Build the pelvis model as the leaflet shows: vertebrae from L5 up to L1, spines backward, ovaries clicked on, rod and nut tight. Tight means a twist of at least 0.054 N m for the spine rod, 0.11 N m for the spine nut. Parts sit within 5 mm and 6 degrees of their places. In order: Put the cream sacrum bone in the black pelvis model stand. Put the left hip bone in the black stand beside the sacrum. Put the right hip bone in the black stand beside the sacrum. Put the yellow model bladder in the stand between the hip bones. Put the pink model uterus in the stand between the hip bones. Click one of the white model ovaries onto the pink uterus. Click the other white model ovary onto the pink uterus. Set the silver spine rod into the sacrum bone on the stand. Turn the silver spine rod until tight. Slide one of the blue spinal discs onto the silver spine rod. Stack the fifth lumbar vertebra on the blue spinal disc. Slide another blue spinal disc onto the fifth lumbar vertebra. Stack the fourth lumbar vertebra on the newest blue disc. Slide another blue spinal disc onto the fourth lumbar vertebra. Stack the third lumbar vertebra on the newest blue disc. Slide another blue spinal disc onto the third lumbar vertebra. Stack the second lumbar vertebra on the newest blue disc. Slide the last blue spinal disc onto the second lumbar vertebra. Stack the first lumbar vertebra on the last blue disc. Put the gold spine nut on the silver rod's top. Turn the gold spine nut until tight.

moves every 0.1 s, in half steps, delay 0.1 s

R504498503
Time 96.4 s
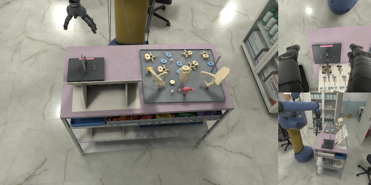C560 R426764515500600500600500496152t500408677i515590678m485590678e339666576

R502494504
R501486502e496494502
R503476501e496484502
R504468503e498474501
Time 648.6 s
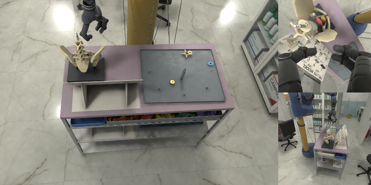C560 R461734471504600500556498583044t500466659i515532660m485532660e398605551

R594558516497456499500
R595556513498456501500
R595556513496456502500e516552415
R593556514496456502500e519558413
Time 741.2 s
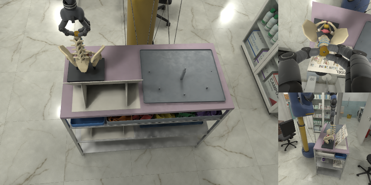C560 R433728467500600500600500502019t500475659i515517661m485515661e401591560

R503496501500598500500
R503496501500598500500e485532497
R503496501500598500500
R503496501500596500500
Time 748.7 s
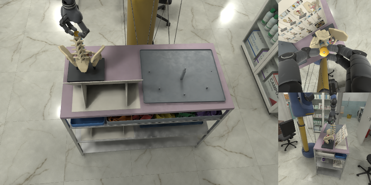C560 R433728467500600500418500557020t500475658i515516660m485517661e416571553

R504496503500592500500t500506498i500495498m500493497
R504496503500596500500t500507497i500494497m500492496e473536505
R505496502500598500500
R505496502500598500500
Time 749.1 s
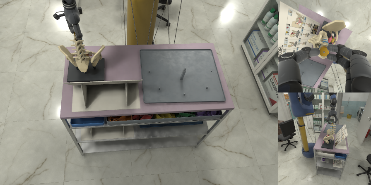C560 R433728468500600500475500597019t500475658i515516660m485517661e411576556

R505496502500596500500
R505498502500596500500
R504498500500598500500e478538501
R504498500500598500500
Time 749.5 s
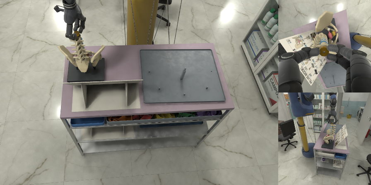C560 R433728468500600500546500589019t500475658i515516660m485517661e407582558

R504498500500598500500
R504498498500598500500
R504498498500598500500e482534496
R504498498501596502500
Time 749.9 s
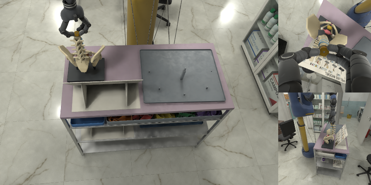C560 R433728468500600500590500544019t500475658i515516660m485517661e404586560

R504498498501598502500
R504498498500598500500e485534497
R501498497500598500500
R501498497500596500500
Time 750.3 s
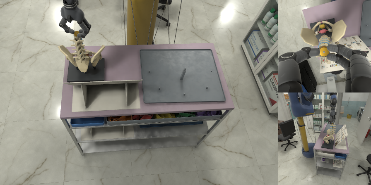C560 R433728468500600500593500464019t500475658i515516660m485517660e400594561

R502498499500598500500
R502498499500598500500e486532496
R500498500500596500500
R500498500500598500500
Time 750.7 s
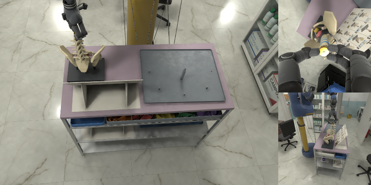C560 R433728467500600499546499411019t500475658i515516660m485516660e397599562

R500498500503598501500e489528492
R500498500502598499500
R500496500500596500500
R499496503500584500500
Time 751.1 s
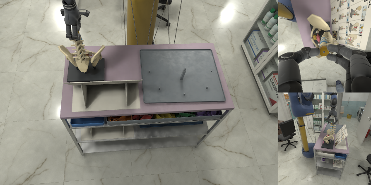C560 R433728467500600499474500403019t500475658i515516660m485516660e395604563

R499498503500568500500e493524495
R501498502501542502500
hold
R501498502500502500500
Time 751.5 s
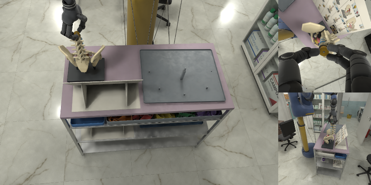C560 R433728467500600500444499417019t500475658i515516660m485516660e394606563

hold
Rt500505497i500496498m500495497
Rt500502499i500498499m500498499
Rt500499500i500501500m500501500
Rt500498500i500502500m500502500
Rt500497500i500504500m500504500
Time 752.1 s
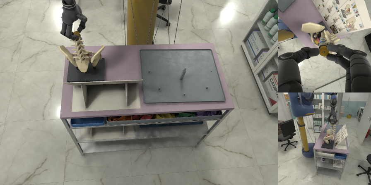C560 R433728467500600499444499417020t500473658i515516660m485516660e394606563

Rt500496500i500505500m500505500
Rt500491500i500512500m500512500
Rt500494500
R504496503500496500500t500499500i500508500
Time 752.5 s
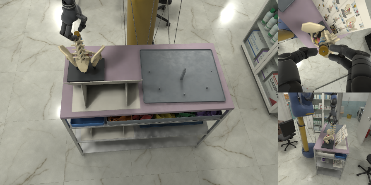C560 R432728467500600499444500417039t500466658i515527660m485527660e394606563

R505496502500476500500
R504498500500450500500t500503500
R504498500500426500500
R504498500500410500500e509486486
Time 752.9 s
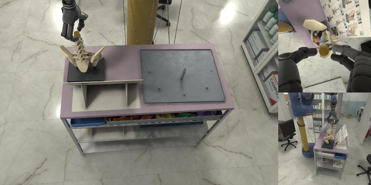C560 R433728467500600500475500403039t500468658i515530660m485530660e395604563

R503498501500404500500
R503498501500402500500
R504498503500402500500e509482486
R505498502500404500500
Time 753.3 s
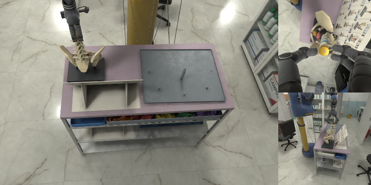C560 R433728467500600500546500411039t500469658i515530660m485530660e397599562

R504498503500404500500
R502498504500402500500
R504496503500404500500e509484491
R504496503498404501500
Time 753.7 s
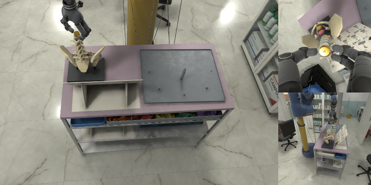C560 R433728467500600501593500464039t500469658i515530660m485530660e400593560

R504496503498404501500
R502496504500402500500
R502496504500402500500
R502496504500404500500e511484487
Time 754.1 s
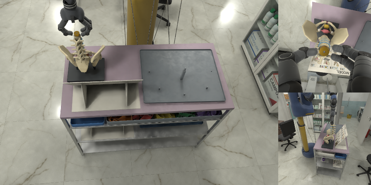C560 R433728468500600500596500528039t500469658i515530660m485530660e403589559

R501498502500404500500
R501498502500404500500
R501498502500402500500
R501496502499402498500e515482485
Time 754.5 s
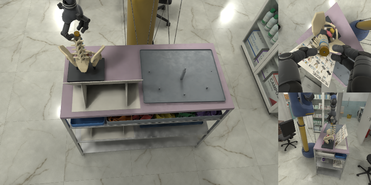C560 R433728468500600501554500584039t500469658i515530660m485530660e406583558

R501496502499402498500
R501496502498404501500
R501498502498404501500e516484483
R501498502500404500500
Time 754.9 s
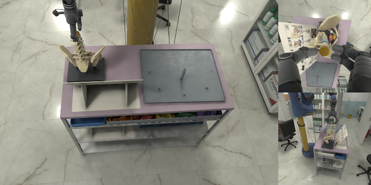C560 R433728467500600500474500597039t500469658i515530660m485530660e411576555

R501498502500404500500
R501496502500404500500
R501496502500412500500
R503496501500426500500t500502500i500498500m500498500e510492485
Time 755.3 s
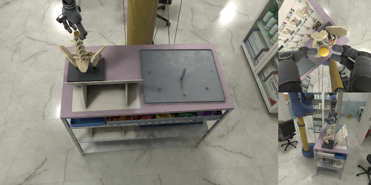C560 R432728467499600500418499557039t500469658i515530660m485530660e416570552

R503496501499452498500t500505500i500495500m500495500
Rm500495500
R499496503500498500500t500504500i500495500m500495500
Ri500495500m500495500
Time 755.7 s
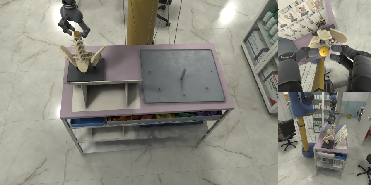C560 R433728467500600500408500538029t500473658i515525660m485525660e417570552

Rt500502500i500495500m500495500
Rt500497500i500495500m500495500
R502498504t500497500i500495500m500495500
Ri500495500m500495500
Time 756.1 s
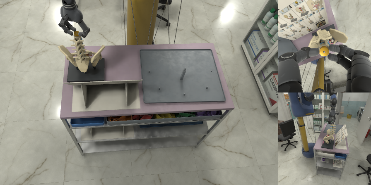C560 R433728467500600500408500539025t500472659i515519660m485519660e417570552

Ri500495500m500495500
Ri500495500m500495500
Ri500495500m500500499
Rt500505499i500499499m500499499
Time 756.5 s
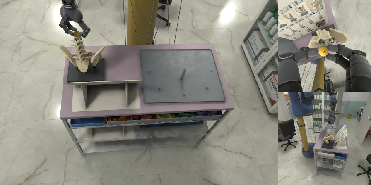C560 R432728468500600500408500539022t500471659i515515661m485515660e417570552

Rt500507498i500498498m500497498
Rt500509497i500496497m500495498
Rt500506498m500496498
Rm500495498
R503498501498518501500
R505498502498546501500
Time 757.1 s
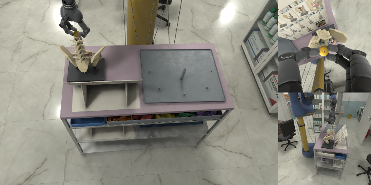C560 R432728467500600500408500540019t500474658i515515660m485516660e417570552

R505498502500572500500
R505498502500588500500t500506498m500494497
R505498502500596500500t500507497i500494496m500493496
R504498500500598500500
